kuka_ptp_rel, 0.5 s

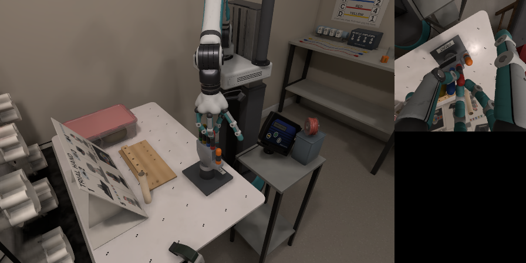R joints -55 31 92 3 54 37, 392 494 246, 0 7 -100, 96 29 2, 14, tips 0 -16 147, 95 -31 143, 9 13 147, -9 11 147, -100 -33 140. Torso joints 715. Base. Camera 730 1063 743, -35 -72 -60, -89 46 -3

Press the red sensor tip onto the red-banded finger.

PTP_REL {A1 -0.08, A2 -5.04, A3 0.96, A4 -0.28, A5 1.73, A6 0.28}
GRIP(33.4)
SET_thumb({thumb_x 0.0, thumb_y -11.7, thumb_z 0.3})
SET_index({index_x 8.2, index_y -2.5, index_z -6.3})
SET_middle({middle_x 7.5, middle_y 8.7, middle_z 0.6})
SET_ring({ring_x -6.3, ring_y 11.1, ring_z 0.8})
SET_little({little_x -7.3, little_y -1.9, little_z -5.8})
